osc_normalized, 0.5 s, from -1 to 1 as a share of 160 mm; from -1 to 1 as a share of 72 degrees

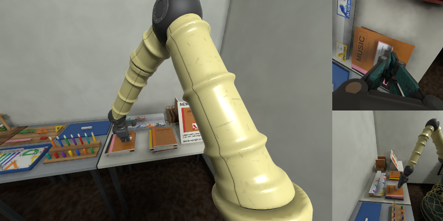R 769 -98 84, 31 -9 -95, -91 27 -33, 0. Base. Head -29 28. Camera 130 -43 607, 77 -43 -47, -48 -87 0

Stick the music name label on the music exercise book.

[-0.077, 0.022, -0.148, 0.059, 0.207, -0.001, 1.00, 0.000, 0.000, 0.000, 0.000, 0.000]
